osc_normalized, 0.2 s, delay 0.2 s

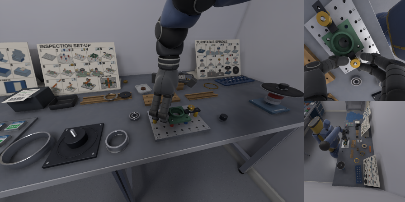R 437 -70 57, 0 0 -100, -89 45 0, 27, tips 0 -26 158, 15 24 160, -15 24 160. Base. Head -3 34. Camera 142 -8 317, 83 -4 -56, -5 -100 0

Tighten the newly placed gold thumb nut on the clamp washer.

[-0.002, 0.009, 0.006, 0.001, 0.002, 0.241, 0.64, 0.000, 0.000, 0.000, 0.000, 0.000, 0.000, 0.000, 0.000, 0.000, 0.000, 0.000, 0.000, 0.000, 0.000]
